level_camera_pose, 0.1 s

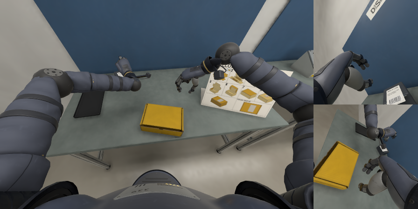R 146 375 393, 0 100 0, -95 0 31, 35, tips 15 22 124, 24 72 125, 6 72 125, -10 40 66, -21 39 60. L -218 382 631, -44 50 75, 25 86 -43, 35, tips 15 -22 124, 24 -72 125, 6 -72 125, -10 -40 66, -21 -39 60. Base. Head 0 52. Camera 612, 0 78 62, 100 0 0
R537594348500600500405500531035t500500500i500500500m500500500r500500500l500500500 L446595408456550575525586457035t500500500i500500500m500500500r500500500l500500500 B500500500 E500500

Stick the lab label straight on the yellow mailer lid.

R537598348500600500405500531035 L446600408456550575525586457034i500500499m501500500l501500500
